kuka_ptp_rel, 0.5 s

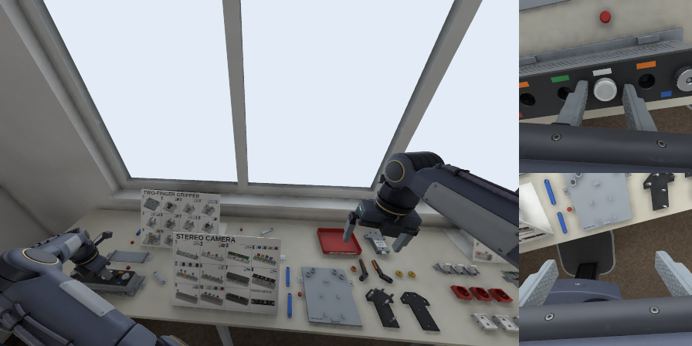R joints -13 8 5 91 -20 88 20, 400 -196 429, 0 0 -100, 0 -100 0, 110. L joints 79 47 22 60 -29 58 -60, 262 727 90, 0 0 -100, -9 -100 0, 39. Torso joints 596. Base. Camera 58 23 830, 81 20 -55, 24 -97 0

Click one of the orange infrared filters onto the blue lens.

L: PTP_REL {A1 0.12, A2 -2.98, A3 0.27, A4 1.78, A5 0.76, A6 1.20, A7 0.14}
L: GRIP(36.0)
